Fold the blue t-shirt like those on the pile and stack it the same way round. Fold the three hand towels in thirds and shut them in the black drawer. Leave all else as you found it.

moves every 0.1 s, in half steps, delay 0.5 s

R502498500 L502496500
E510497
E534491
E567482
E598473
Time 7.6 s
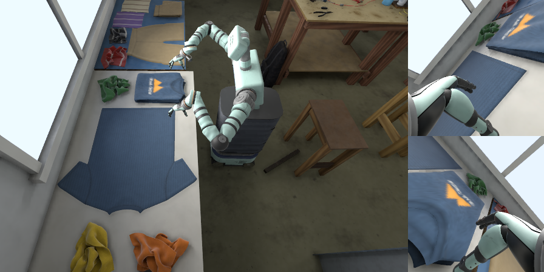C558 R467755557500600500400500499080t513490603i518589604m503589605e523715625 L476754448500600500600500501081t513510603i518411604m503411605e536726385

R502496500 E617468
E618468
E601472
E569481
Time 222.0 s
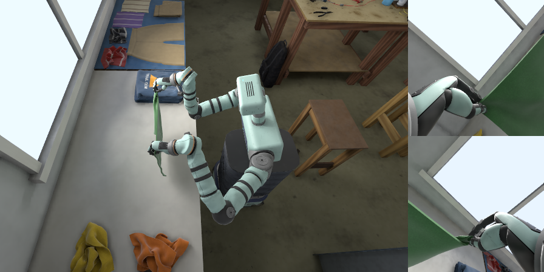C558 R451701445458591505410458511000t511538603i519548604m503539603e504741446 L459700354458591504590542492000t514471605i518458605m503461605e534704294

Re489480592
R504496502e493468604
Re499452616
R506496502e509436618
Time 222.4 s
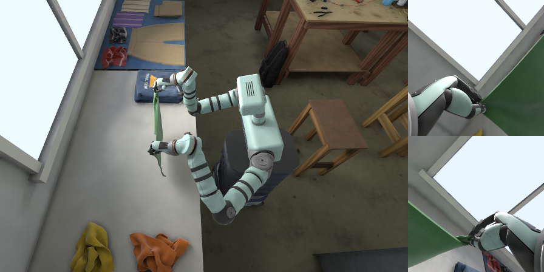C558 R451701444458591506410458511000t511538603i519548604m503539603e502741455 L459700354458591504590542492000t514471605i518458605m503461605e534704294

Re519426608
Re525424590
R506496504e518452554
Re506486518
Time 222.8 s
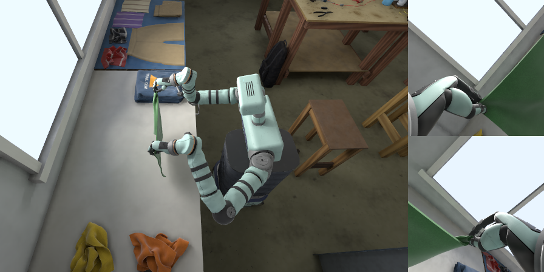C558 R451701444458591506410458511000t511539603i519548604m503539603e500733476 L459700354458591504590542492000t514471605i518458605m503461605e534704294

R502498500
hold
hold
hold
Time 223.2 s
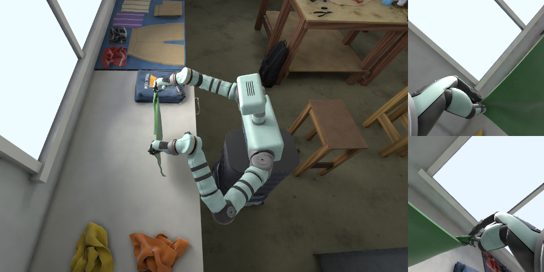C558 R452701445458591506410458512000t511539603i519548604m503539603e503721492 L459700355458591504590542492000t514471605i518458605m503461605e534703294

hold
hold
hold
hold
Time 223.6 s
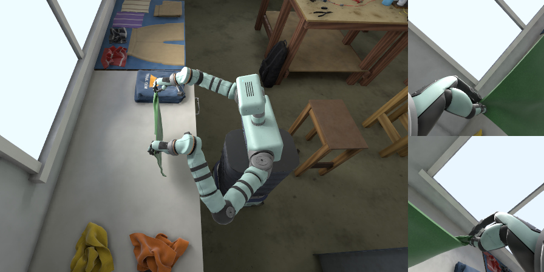C558 R451701445458591505410458511000t511539603i519548604m503539603e504718495 L459700354458591504590542492000t514471605i518458605m503461605e534704294

hold
hold
hold
R486496492500498504500 L522496502500496498500
R466496484500494506500 L542496504500492496500
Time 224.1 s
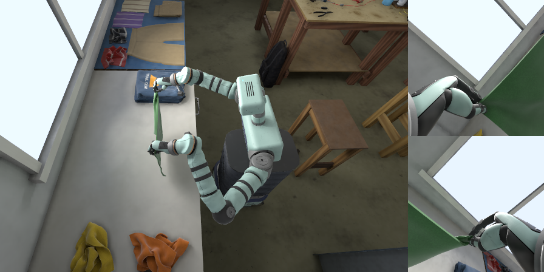C558 R451701445458591505410458511000t511539603i519548604m503539603e504718495 L459700354458591504590542492000t514471605i518458605m503461605e534704294

R460496480500492506500 L552496506500490496500
R458496478500492508500 L554498508498490496500
R458494474500492508500 L554496508498490494500
R458494470500492510500 L554494508500490494500
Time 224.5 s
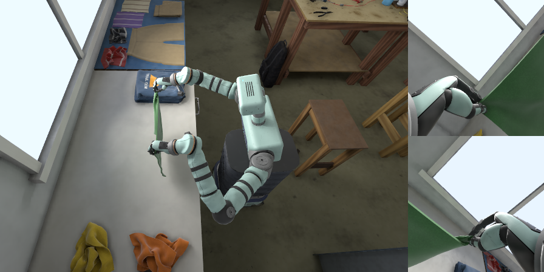C558 R451701445458591505410458511000t511539603i519548604m503539603e504718495 L459700354459591504591542492000t514471605i518458605m503461605e534704294

R458496468500490510500 L554494510500488494500
R458498468500490510500 L554496512500488494500
R460498466500490510500 L550496512500488494500
R462496462500488510500 L548496512500488492500
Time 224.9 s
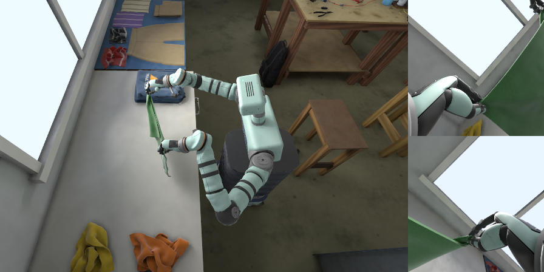C558 R440701439454589502412454505000t511539603i519548604m503539603e502721488 L472700356461592500592539500000t514471605i518458605m503461605e538698293

R466494462500488512500 L544496512500488492500
R470496460500490512500 L540496512500488492500
R476496458498488510500 L534496514500492490500
R478498454498488510500 L530496514502496490500
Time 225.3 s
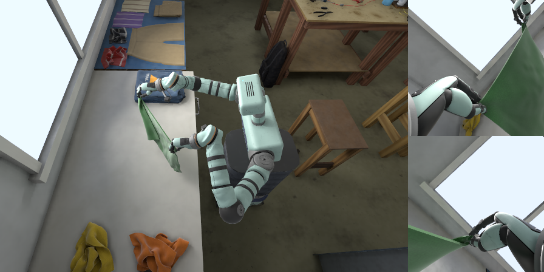C558 R430701431448586499414448499000t511539603i519548604m503539603e500721483 L483700358465594497593535508000t514471605i518458605m503461605e540692294

R478500454498488510500 L528498516502498488500
R480502452498488510500 L526500518502498488500
R482504450498488510500 L526500520502498488500
R482506448496488510500 L526502522502498488500
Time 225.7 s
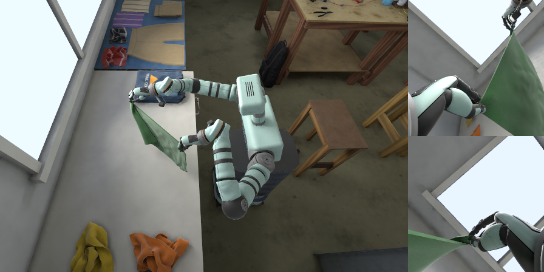C558 R422700422443582495419443492000t511539603i519548604m503539603e499720478 L491700361471596495594529516000t514471605i518458605m503461605e542685296

R482508444496488510500 L524504524502498488500
R484508444498488508500 L522504526502498490500
R486506446498488508500e500492466 L518506526502500490500
R488506446498490510500e502492466 L516506528502500490500
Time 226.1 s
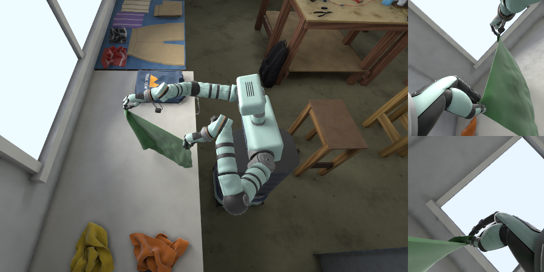C558 R417701411438578489423437486000t511539603i519548604m503539603e499720471 L497701364479598496596521518000t514471605i518458605m503461605e542680299

R494506446498490510500 L514504528502498490500
R498506448498490508500 L512504528504498490500
R498506448498490508500 L510506528502500490500
R500504446498490508500 L508506526502500490500
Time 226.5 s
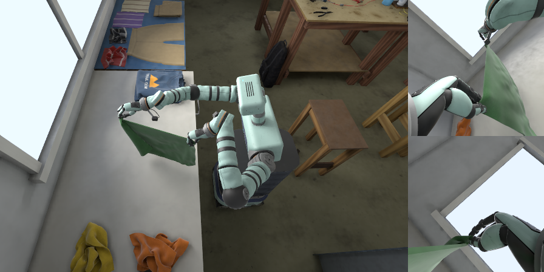C558 R414703400436575483428433481000t511539603i519548604m503539603e498721465 L501702369486599497597514520000t514471605i518458605m503461605e541677302

R502504450498490506500 L504504524502500492500
R504504456498492506500 L504504522502500494500e480506518
R504502474 L504502514502500496500
R504500492
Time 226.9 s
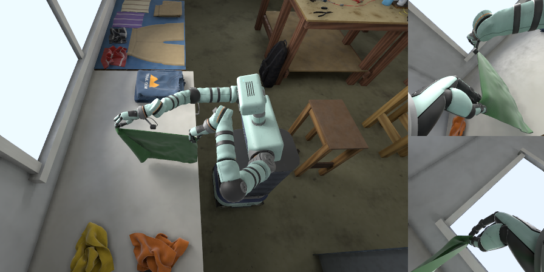C558 R412705387433571477433429477000t511539603i519548604m503539603e499719458 L503704375494600498597506522000t514471605i518458605m503461605e539674307

hold
hold
hold
E502510
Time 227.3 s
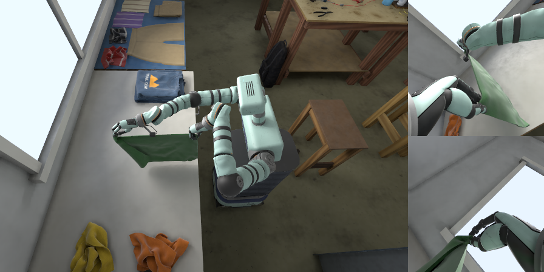C558 R412707377432567472438426474000t511539603i519548605m503539603e500719450 L503706380500600500597500523000t514471605i518458605m503461605e536673312

E508535
E516567
E522594
E525605
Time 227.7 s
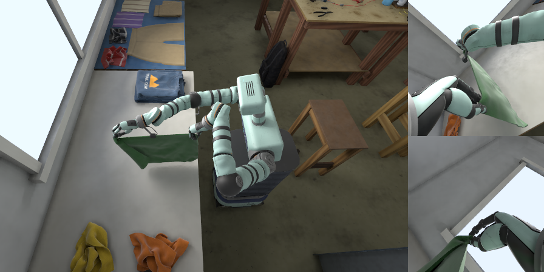C558 R412707376431567472438426474000t511539603i519548605m503539603e500719450 L503706380500600500597500523000t514471605i518458605m503461605e536673312

E523596
E516569
hold
hold
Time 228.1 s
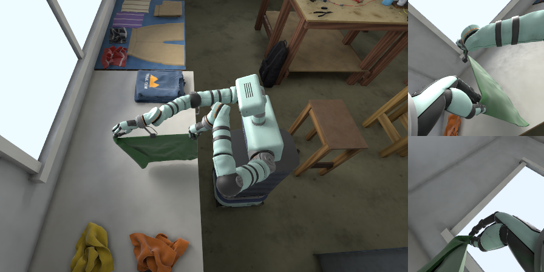C558 R412707376431567472438426474000t511539603i519548605m503539603e500719450 L503706380500600500597500523000t514471605i518458605m503461605e536673312

hold
hold
hold
hold
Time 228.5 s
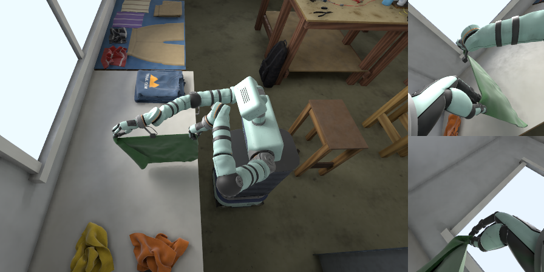C558 R412707376431567472438426474000t511539603i519548605m503539603e500719450 L503706380500600500597500523000t514471605i518458605m503461605e536673312

hold
hold
hold
hold
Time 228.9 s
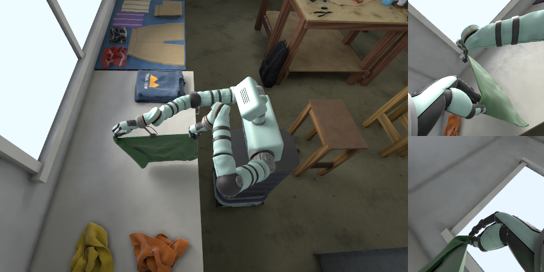C558 R412707376431567472438426474000t511539603i519548605m503539603e500719450 L503706380500600500597500523000t514471605i518458605m503461605e536673312

hold
hold
hold
hold
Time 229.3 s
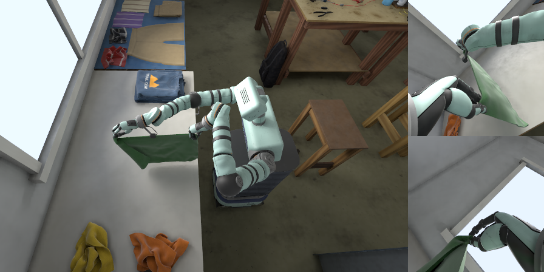C558 R412707376431567472438426474000t511539603i519548605m503539603e500719450 L503706380500600500597500523000t514471605i518458605m503461605e536673312

hold
hold
hold
hold
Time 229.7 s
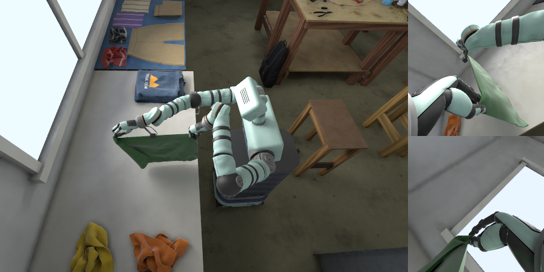C558 R412707376431567472438426474000t511539603i519548605m503539603e500719450 L503706380500600500597500523000t514471605i518458605m503461605e536673312

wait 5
R501502508500498500500 L502502512500502500500
R502508514 L498506524
R501512518500498498500 L496510528500504500500
R501514518 L496512528
R503514519500498498500 L498514526500504500500
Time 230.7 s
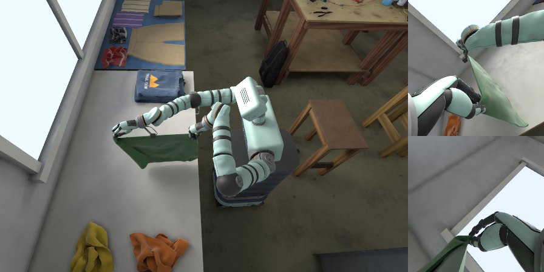C558 R412707376431567472438426474000t511539603i519548605m503539603e500719450 L503706380500600500597500523000t514471605i518458605m503461605e536673312

R503514519500498498500 L498516526
R501516520500496498500 L498516526502504500500
R499518520501496496500 L498518528
R501518522501498496500 L500520528502504502500
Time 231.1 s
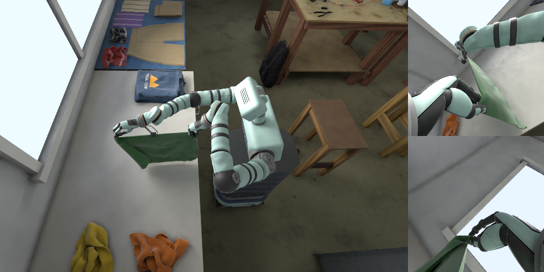C558 R412710379433568471438427473000t511539603i519548605m503539603e499722453 L502708385500600500598500521000t514471605i518458605m503461605e532673316

R501522522503498494500 L500520526500504502500
R500524524503496494500 L500524524500504500500e475522521
R500526526503498494500 L500526524e473526518
R498528524503498492500 L500528524502504500500
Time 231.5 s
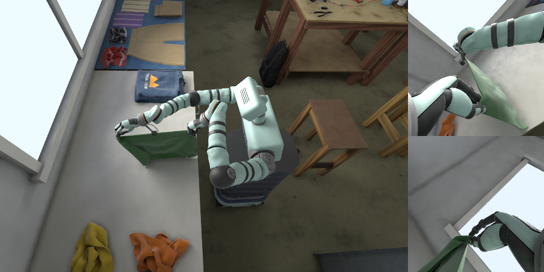C558 R412713383434569470437428471000t511539603i519548604m503539603e499724457 L501712389501600500598499519000t514471605i518458605m503461605e530674319

R498528524503496492500 L498530524
R498528524503496492500 L498530524500504500500
R500528526503498492500 L500530524500504500500
R500528524503498492500e501502520 L500530524502504500500
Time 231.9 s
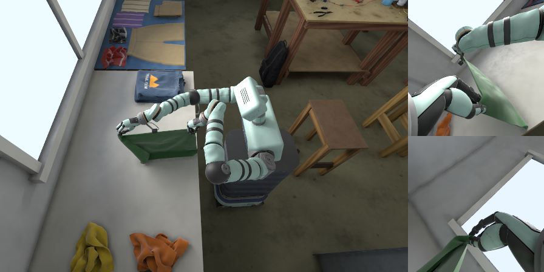C558 R412719388437572471435431468000t511539603i519548604m503539603e499727461 L501718395500600500598500517000t514471605i518458605m503461605e526676324

R501530522503496492500 L500530524502504500500
R499530522503496492500 L503530523500504500500
R501528522503498492500 L503530523500506500500
R501526522505498493500 L503530523
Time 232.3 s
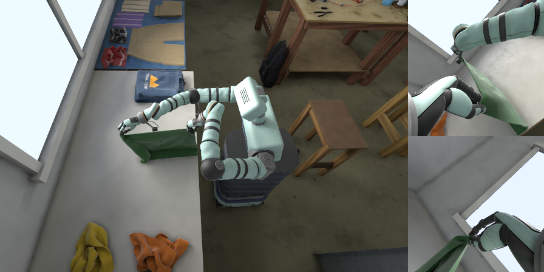C558 R411726393442576471432435466000t511539603i519548604m503539603e499729466 L500725400500600500599500515000t514471605i518458605m503461605e522680328

R501528518505496493500 L501530520500504500500e480534515
R499528518503496492500 L501530518502506500500e480536513
R499528520503496492500 L503530519502506500500e484536516
R499528518505498493500 L502528516
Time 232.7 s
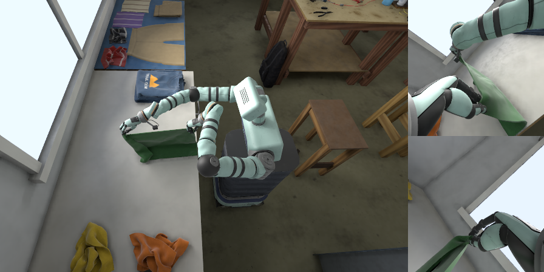C558 R410734399448580472429441462000t511539603i519548604m503539603e499730472 L499733406500600500599500512000t514471605i518458605m503461605e517685334

R500526516505500493500 L500528516
R500526514505500493500 L502528516
R500526512505500493500 L502528516
R500526512505500495500 L502528514
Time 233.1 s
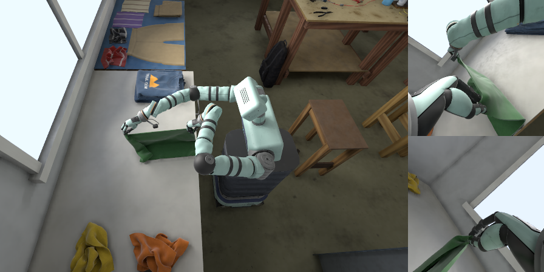C558 R410740402452584473427445459000t511539603i519548604m503539603e500731474 L499739409500600500600500509000t514471605i518458605m503461605e515689337

R501526510503500494500 L504526513
R501524508503500494500 L504524513
R503524508503500494500 L502524510
R503522508505500495500 L501524510e491534509
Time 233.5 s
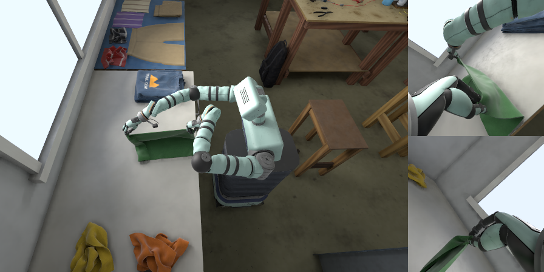C558 R409747406457587476424451457000t511539603i519548604m503539603e500732475 L499746413500600500600500508000t514471605i518458605m503461605e512694341

R503518507505500495500 L501522508
R504510503 L501512504
L504502501
hold
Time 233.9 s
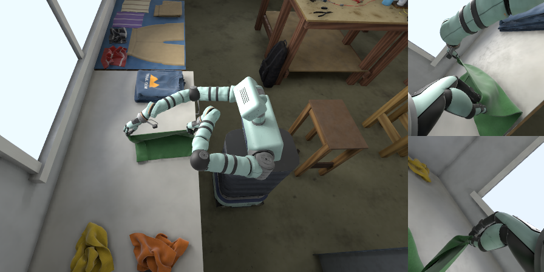C558 R409753409462590478422456456000t511539603i519548604m503539603e500734475 L499752416500600500600500509000t514471605i518458605m503461605e511697345

R504496501
hold
B500496500
B500484500
